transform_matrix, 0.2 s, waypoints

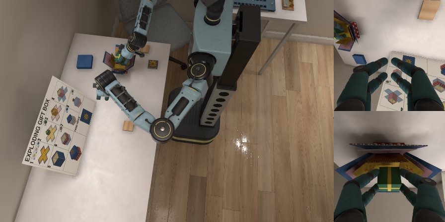R 502 -7 897, 54 2 -84, -4 100 0, 39, tips 19 -27 131, 19 28 131, -19 28 131, -19 -28 131. L 514 269 1022, 30 -19 -94, -7 97 -22, 6, tips 19 11 131, 19 -11 131, -19 -12 131, -19 11 131. Base. Camera 165 760 2118, 3 -37 -93, -99 -13 2
right matrix: -0.843 -0.038 0.537 0.502 -0.034 0.999 0.017 -0.007 -0.537 -0.004 -0.843 0.897; gripper: 0.039; thumb: 0.019 -0.027 0.131; index: 0.019 0.028 0.131; middle: -0.019 0.028 0.131; ring: -0.019 -0.028 0.131
left matrix: -0.952 -0.068 0.299 0.514 -0.129 0.974 -0.188 0.269 -0.278 -0.218 -0.935 1.022; gripper: 0.006; thumb: 0.019 0.011 0.131; index: 0.019 -0.011 0.131; middle: -0.019 -0.012 0.131; ring: -0.019 0.011 0.131
base: 0.000 0.000 0.000

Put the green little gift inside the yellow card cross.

right matrix: -0.842 -0.039 0.537 0.502 -0.034 0.999 0.019 -0.008 -0.538 -0.003 -0.843 0.892; gripper: 0.025; thumb: 0.019 -0.019 0.129; index: 0.020 0.016 0.128; middle: -0.018 0.015 0.128; ring: -0.018 -0.016 0.128
left matrix: -0.952 -0.068 0.299 0.514 -0.129 0.974 -0.187 0.269 -0.278 -0.217 -0.936 1.022; middle: -0.019 -0.011 0.131
